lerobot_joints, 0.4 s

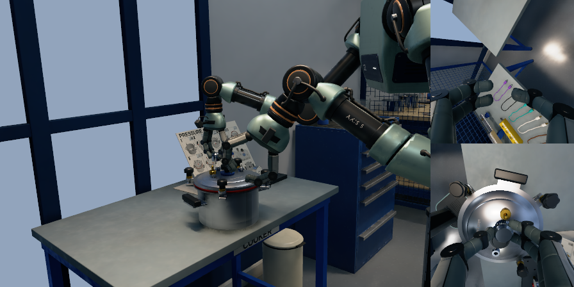R joints 35 -5 76 -5 -112 34, 586 -197 252, 0 0 -100, 84 -54 0, 20, tips 0 -19 145, 12 18 146, -12 19 146. L joints -12 28 141 19 -90 21, 438 281 319, 58 0 -81, -81 0 -58, 25, tips 0 22 130, 12 -20 131, -12 -20 130. Torso joints 943. Base. Camera 322 1064 556, 20 -96 -20, -98 -20 -4
{"right_j1.pos": 35.4, "right_j2.pos": -5.5, "right_j3.pos": 75.9, "right_j4.pos": -4.8, "right_j5.pos": -111.5, "right_j6.pos": 33.9, "right_grip.pos": 16, "right_thumb_x.pos": 0.0, "right_thumb_y.pos": -18.7, "right_thumb_z.pos": 144.8, "right_index_x.pos": 11.5, "right_index_y.pos": 18.2, "right_index_z.pos": 146.1, "right_middle_x.pos": -11.5, "right_middle_y.pos": 18.6, "right_middle_z.pos": 146.4, "left_j1.pos": -11.8, "left_j2.pos": 28.1, "left_j3.pos": 141.2, "left_j4.pos": 18.7, "left_j5.pos": -90.2, "left_j6.pos": 21.4, "left_grip.pos": 20, "left_thumb_x.pos": 0.0, "left_thumb_y.pos": 21.7, "left_thumb_z.pos": 129.9, "left_index_x.pos": 11.5, "left_index_y.pos": -20.4, "left_index_z.pos": 130.5, "left_middle_x.pos": -11.5, "left_middle_y.pos": -20.0, "left_middle_z.pos": 130.1, "t1.pos": 943.4, "forward.pos": 0.0, "left.pos": 0.0, "turn_left.pos": 0.0}

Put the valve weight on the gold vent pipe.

{"right_j1.pos": 35.6, "right_j2.pos": -6.2, "right_j3.pos": 75.0, "right_j4.pos": -5.9, "right_j5.pos": -109.7, "right_j6.pos": 33.9, "right_grip.pos": 4, "right_thumb_x.pos": 0.0, "right_thumb_y.pos": -3.9, "right_thumb_z.pos": 138.9, "right_index_x.pos": 11.5, "right_index_y.pos": 6.9, "right_index_z.pos": 142.2, "right_middle_x.pos": -11.5, "right_middle_y.pos": 6.5, "right_middle_z.pos": 142.4, "left_j1.pos": -11.7, "left_j2.pos": 28.1, "left_j3.pos": 141.1, "left_j4.pos": 18.7, "left_j5.pos": -90.1, "left_j6.pos": 21.4, "left_grip.pos": 20, "left_thumb_x.pos": 0.0, "left_thumb_y.pos": 22.4, "left_thumb_z.pos": 129.9, "left_index_x.pos": 11.5, "left_index_y.pos": -20.5, "left_index_z.pos": 130.4, "left_middle_x.pos": -11.5, "left_middle_y.pos": -20.1, "left_middle_z.pos": 130.0, "t1.pos": 943.5, "forward.pos": 0.0, "left.pos": 0.0, "turn_left.pos": 0.0}
